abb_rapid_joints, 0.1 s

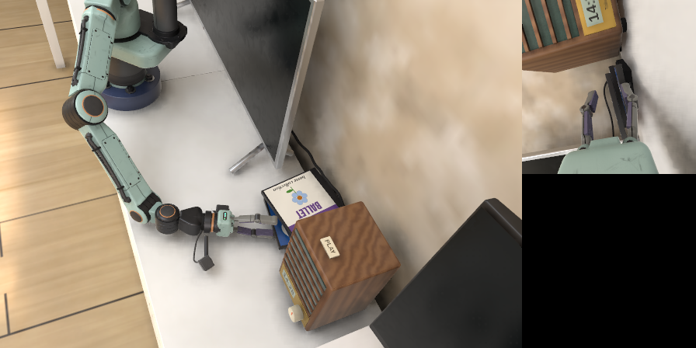R joints -16 105 49 60 -45 28 5, 247 490 48, -38 93 -2, 3 -2 -100, 40. Camera 722 574 850, -59 -15 -80, -39 92 12
MoveAbsJ [-16.2,104.9,48.5,60.0,-44.7,28.2,4.6], vmax, fine, tool0;
g_MoveTo 39.7;

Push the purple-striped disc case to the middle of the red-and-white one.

MoveAbsJ [-17.0,105.0,48.8,59.9,-44.4,27.6,4.5], vmax, fine, tool0;
